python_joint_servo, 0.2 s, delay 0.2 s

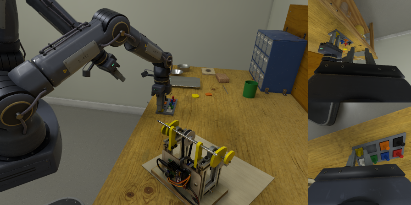R joints -18 69 -9 56 -12 61 77, 619 -56 850, 0 0 -100, 83 56 0, 23. L joints -72 42 -48 120 -57 16 96, 472 59 984, 63 12 -77, -19 98 0, 32. Torso joints 530. Camera 112 -786 1308, 49 75 -44, 84 -54 1
right.servo_j([-0.308, 1.210, -0.161, 0.969, -0.214, 1.059, 1.337])
right.gripper.move(0.023)
left.servo_j([-1.262, 0.740, -0.832, 2.093, -0.997, 0.285, 1.675])
left.gripper.move(0.032)
torso.move(0.530)

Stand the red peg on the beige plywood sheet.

right.servo_j([-0.311, 1.202, -0.161, 0.966, -0.213, 1.071, 1.336])
right.gripper.move(0.032)
